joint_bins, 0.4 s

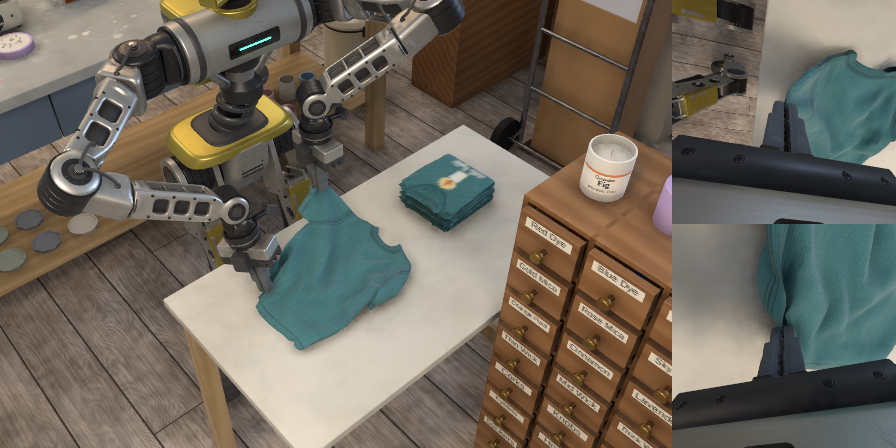R joints 84 53 -122 124 -129 54 -36, 351 -181 15, 21 13 -97, 83 50 25, 3. L joints 106 12 -119 129 -96 61 25, 267 30 110, 5 0 -100, 100 1 5, 3. Torso joints 434. Base. Camera 1237 -657 1139, -58 43 -70, 62 79 -2

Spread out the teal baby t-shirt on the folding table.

133 132 133 138 136 145 144 0 133 130 133 126 134 131 123 0 128 128 128 128
